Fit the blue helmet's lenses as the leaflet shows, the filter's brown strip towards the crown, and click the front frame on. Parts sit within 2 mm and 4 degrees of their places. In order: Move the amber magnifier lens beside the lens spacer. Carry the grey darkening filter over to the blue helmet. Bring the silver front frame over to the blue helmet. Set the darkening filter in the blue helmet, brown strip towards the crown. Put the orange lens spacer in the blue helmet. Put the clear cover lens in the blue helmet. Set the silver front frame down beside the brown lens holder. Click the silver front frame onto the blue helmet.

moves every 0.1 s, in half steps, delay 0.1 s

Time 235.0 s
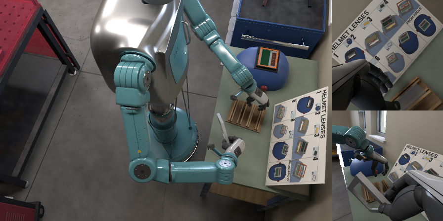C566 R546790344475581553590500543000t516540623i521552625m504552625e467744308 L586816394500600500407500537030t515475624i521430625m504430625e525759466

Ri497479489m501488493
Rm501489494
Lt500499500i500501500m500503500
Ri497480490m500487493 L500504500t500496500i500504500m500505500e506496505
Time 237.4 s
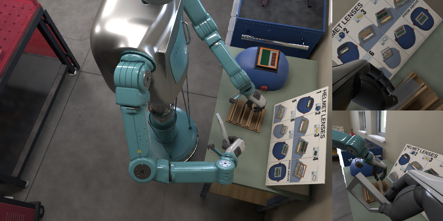C566 R546790344475581553590500543000t515540623i521552625m503552625e467744308 L586824395500600500407500537004t516464624i521442625m504446625e526758465

Lt499496500i500504500m500500499
Lt500501500i500504500m500500499
Li500504500
Lt500497499i500500499m500502499
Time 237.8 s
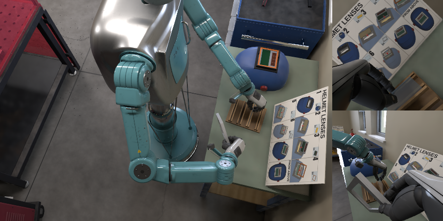C566 R546790344475581553590500543000t515540623i521552625m503552625e467744308 L586824395500600500407500537001t515463624i521447625m504447625e526758465

Lt501491498i500503499m500504499
Lt501487496i500505497m500505498
Lt501487496i499507497
Li499507497m501506497
hold
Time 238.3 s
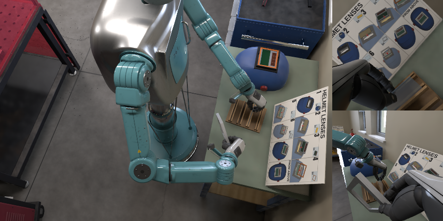C566 R546790344475581553590500543000t515540623i521552625m503552625e467744308 L586824395500600500407500537000t515460624i521448624m504447625e526758465

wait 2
L500496500
L500490500
L500482500
L500476500
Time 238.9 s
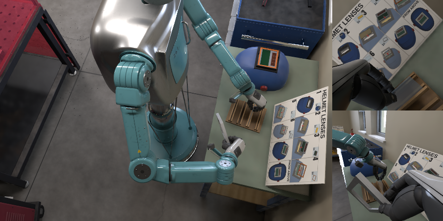C566 R546790344475581553590500543000t515540623i521552625m503552625e467744308 L586823395501600500407500537000t515460624i521448625m504447625e526758466

L501472498
L500470500
Rt504535480i498477488m502490495 L500470500
L500474500
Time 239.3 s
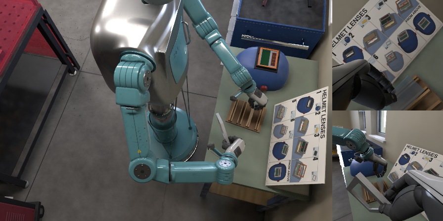C566 R546790344475581553590500543000t515540623i521552625m503552625e467744308 L586817395501600500407501537000t515460624i521447625m504448625e527758467

Rm501489494 L500480500
Ri497478488m500487493 L501486498
hold
Ri497479489m501490495 L500498500
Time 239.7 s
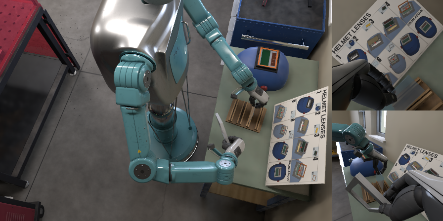C566 R546790344475581553590500543000t515539623i522552625m503552625e467744308 L586813395500600500407500537000t515460624i521447625m504448625e527758468

hold
L500500500
L500498500
L500490503
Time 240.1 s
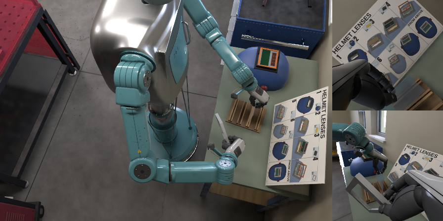C566 R546790344475581553590500543000t515539623i522552625m502552625e467744308 L586813395500600500407500537000t515460624i521447625m504448625e527758468

L498480509
L499462517498500499500
L501444521498500496500
L502434524
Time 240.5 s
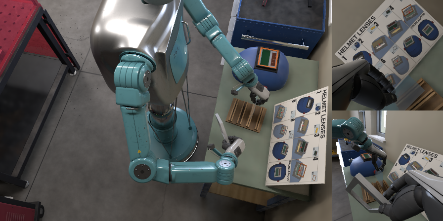C566 R546790344475581553590500543000t515539623i522552625m502552625e467744308 L586806397501600499407502537000t515460624i521447625m504448625e527759470

L505432526500500497500
L507436531498500496500e516494532
L509442535498498496500
L514456544501498496500
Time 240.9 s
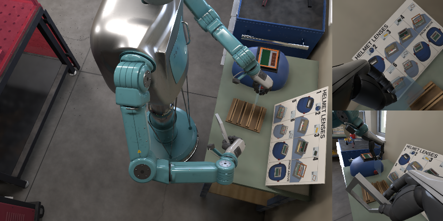C566 R546790344475581553590500543000t515539623i522552625m502552625e467744308 L587792403505600498407505537000t515460624i521447625m504448625e529758477

L522468553501498496500
L528478562499498494500
L529482568499498494500
L529484570499498494500
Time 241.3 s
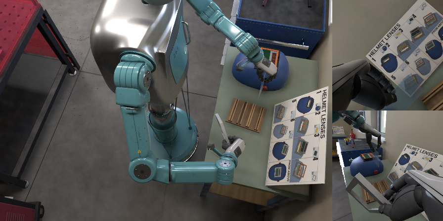C566 R546790344475581553590500543000t515539623i522552625m502552625e467744308 L592786415509600498407509535000t515460624i521447625m504448625e531757486

L529484570499498494500
L529484568499498494500
L527486564499498494500e501484554
L526490561499498494500
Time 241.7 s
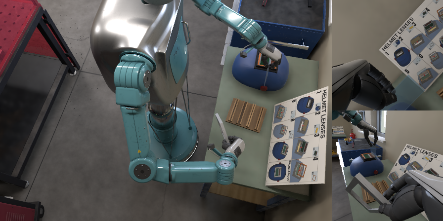C566 R546790344475581553590500543000t515539623i522552625m502552625e467744308 L599782430513599497407513534000t515460624i521447625m504448625e531756498

L526494558499498494500
L524504554499498494500
L523512548498498496500
L524516547498498496500
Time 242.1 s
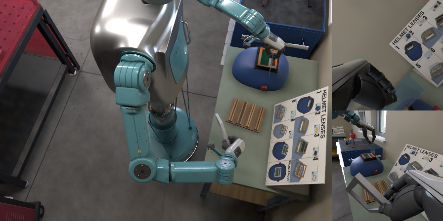C566 R546790344475581553590500543000t515539623i522552625m502552625e467744308 L604782442517599496407517533000t515460624i521447625m504448625e530753508

L526518545499498494500
L523520546498498493500
Rt503535480m502489494 L521520544
L521518542499500494500
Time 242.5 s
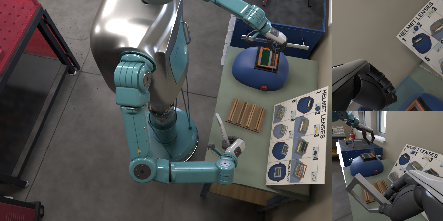C566 R546790344475581553590500543000t515539623i522552625m502552625e467744308 L609786452521598495407521531000t515460624i521447625m504448625e527751514

L521518539499498494500
L516514528
L509506517500500497500
L504502508
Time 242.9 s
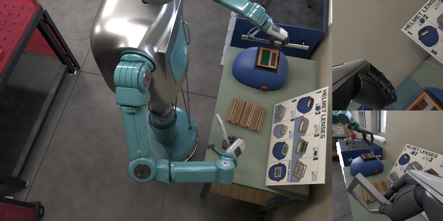C566 R546790344475581553590500543000t515539623i522552625m501551624e467744308 L613789459523597495408524530000t515460624i521447625m504448625e526750517

hold
hold
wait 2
L500502500
Rt503536480i497478488 L500504500498500499500
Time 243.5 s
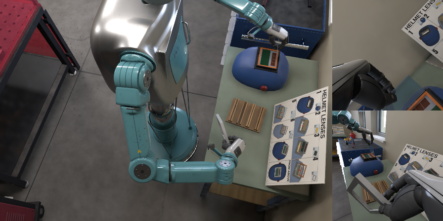C566 R546790344475581553590500543000t515539623i522552625m501551624e467744308 L614789459524597495408524531000t515460624i521447625m504448625e525750518

L498506499497502498500
L498506499
L500508500
L500508500500500497500
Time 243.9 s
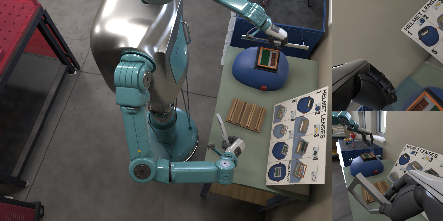C566 R546790344475581553590500543000t515539623i521552625m501551624e467744308 L614790459525597493409526531000t515460624i521447625m504448625e525750518

L501506498
L502504501i500506498m500506497
L502504501
hold
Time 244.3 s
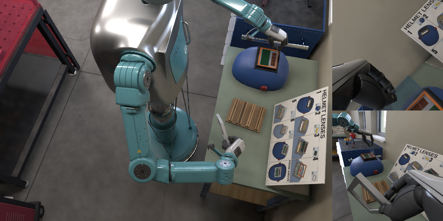C566 R546790344475581553590500543000t515539623i521552625m501551624e467744308 L614792459526596493409527531000t516460624i521447625m504448625e524751518

hold
hold
L500500500500502500500
Rt503536480i498477487m504489493
L500500500498504499500
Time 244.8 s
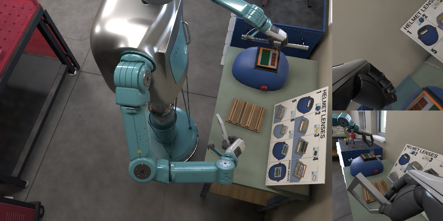C566 R546790344475581553590500543000t515539623i521552625m501552624e467744308 L614792459526596493409527532000t516460624i521447625m504448625e524751518

L500500500498506499500
L502500501
Ri498479489m497487494 L503500500498504499500
L503500500497504500500
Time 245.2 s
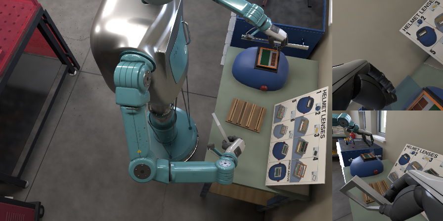C566 R546790344475581553590500543000t514539623i521550624m509552624e467744308 L614792459527596491410528534000t516460624i521447625m504448625e524750519

L502500501497502500500
hold
L499500502498500499500
Rt505536479m497487492
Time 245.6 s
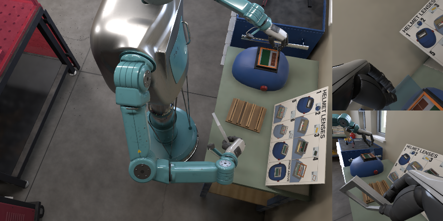C566 R546790344475581553590500543000t514539623i521550624m509552625e467744308 L614792459527596490411529535000t516460624i521447625m504449625e524750520

hold
hold
Ri498478488m504491496
hold
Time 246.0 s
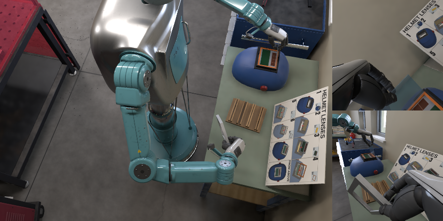C566 R546790344475581553590500543000t513539623i520551624m501551624e467744308 L614792459527596489411529535000t516460624i521447625m504449625e524750520

L500502500500502500500
Rt506536480i497479489m500487493
L500500500500502500500
L500500497498502499500
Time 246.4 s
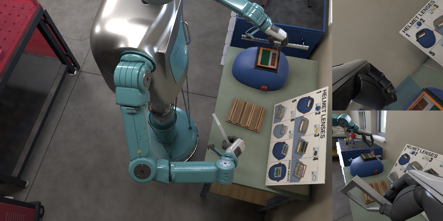C566 R546790344475581553590500543000t514539623i522551624m503552625e467744308 L614792459527596489411529536000t516460624i521447625m504449625e524749520

Ri497479488m503489494 L500500497498502499500
L500502500500502500500
L500500500500502500500
L500500500t499489496m500505498
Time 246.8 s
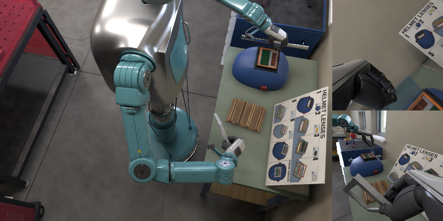C566 R546790344475581553590500543000t514539623i522551624m504552625e467744308 L614792459527596488412530537000t516460624i521447625m504449625e524749520

Rm500488493 L500502500
L502502501
hold
Rt506537479m503490495
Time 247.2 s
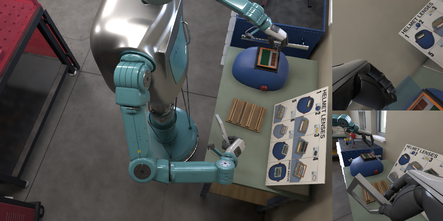C566 R546790344475581553590500543000t514539623i521551624m501551624e467744308 L614792459527595488412530537000t515460624i521447625m503449625e524749521

hold
hold
L500500500
hold
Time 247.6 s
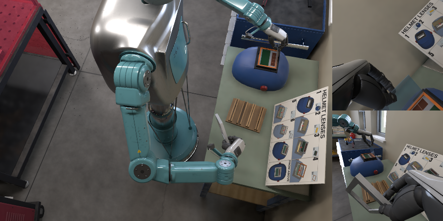C566 R546790344475581553590500543000t515539623i521551624m502551624e467744308 L614792459527596488412530537000t515460624i521447625m503449625e524749521

L500498500
L498498499
hold
hold
hold
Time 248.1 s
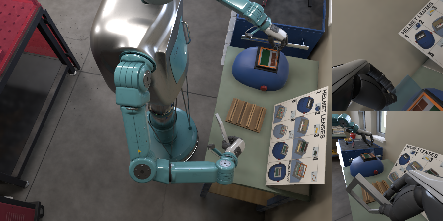C566 R546790344475581553590500543000t515539623i521551624m502551624e467744308 L614792459527596488412530537000t515460624i521447625m503449625e524749521

L501500498
hold
L502500501
Rt505537479i497478488m503489494 L502502501
hold
L501502498
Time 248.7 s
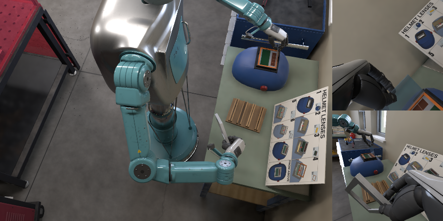C566 R546790344475581553590500543000t515539623i522551624m503552625e467744308 L615792459527596488412530537000t515460624i521447625m503449625e524749521

L500502500
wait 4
L500502500
hold
hold
hold
Lt500501500i499497500m500496500
Lt500501500
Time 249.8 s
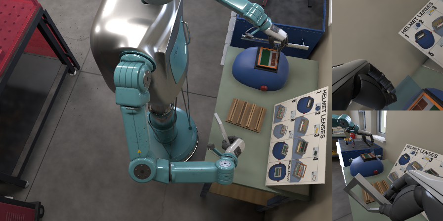C566 R546790344475581553590500543000t515539623i522551624m503552625e467744308 L615792459527595488412530537000t515460624i521447625m503449625e524749520

Lt500499500i499493502m500496501
Lt500499500i499493502m500493503
Li499493502m500493503
Li500492501m501494502
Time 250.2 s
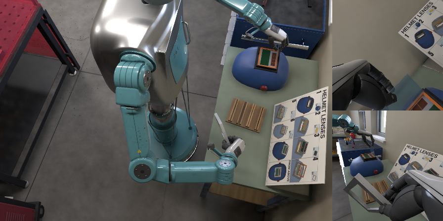C566 R546790344475581553590500543000t515539623i522551624m503552625e467744308 L615793459527596488412530537003t515460624i520440627m503443626e524749520

Li500492501m501495501
Li500492501m501495501
Li500492501m500495500
Li500492500m500495500
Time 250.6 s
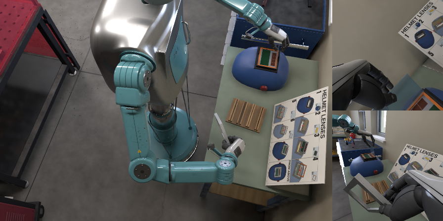C566 R546790344475581553590500543000t515539623i522551624m503552625e467744308 L615793459527596488412530537012t515460624i520430628m504436629e524749520

Li501492500m500495500
Li501492500m500494501
L500502500i501492500m500494501
Rt506537479m502488493 L499502502i500492500m500494501
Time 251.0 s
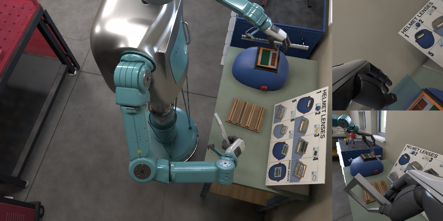C566 R546790344475581553590500543000t515539623i522551624m503552625e467744308 L615793459527596488412530537020t515460624i520420629m504429629e524749520

L496502502i500492499m500495500
L490502503i500492499m500495500
L486504502i500492499m500495500
L485508503i500492499m500495500
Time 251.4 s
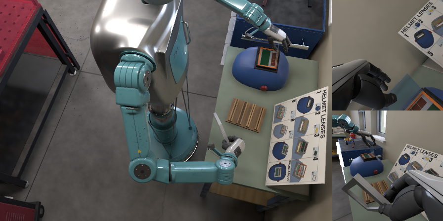C566 R546790344475581553590500543000t515539623i522551624m509552624e467744308 L614793459527595488412530537028t515460624i521410628m504422630e524749521

L484510505i500493498m500495500
L484510505m500495500
L484512505i500493498m500495500
L484514505i500496499m500495499
